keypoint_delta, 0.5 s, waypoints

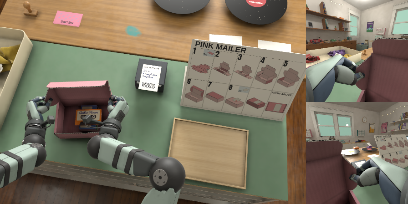R -140 948 405, -39 57 72, 80 -17 57, 0, tips 15 34 104, 18 45 106, 4 42 104, -10 36 100. L -373 947 402, 38 58 72, 81 18 -57, 0, tips 16 -33 104, 18 -44 106, 7 -42 104, -9 -36 100. Base. Camera 1100, 1 92 38, 100 -1 0

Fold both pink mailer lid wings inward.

R499501501496500498495501498t501532481i497472484m500496498r501499500 L502501501532506477475494520t497534500i500501500m503486500r500483502 B500500500
